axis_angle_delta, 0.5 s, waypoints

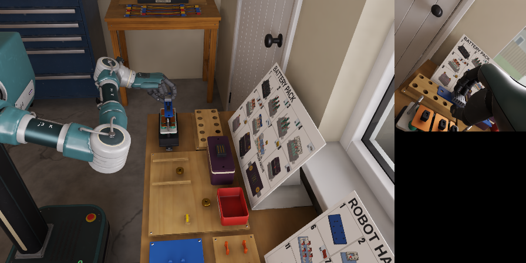R 522 137 152, 51 0 -86, 86 4 51, 24, tips 15 27 124, 24 66 125, 6 66 125, -10 43 56, -22 42 51. Camera 563 -749 758, 6 75 -65, 100 -6 2

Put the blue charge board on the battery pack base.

position: -0.5 2.1 -1.6; rotation: 0.07 -1.00 0.00 2.2; gripper: 1.0; thumb: 0.1 1.0 -0.3; index: 0.0 -0.5 -0.2; middle: 0.0 -0.5 -0.1; ring: 0.0 0.0 0.0; little: 0.0 0.0 0.0
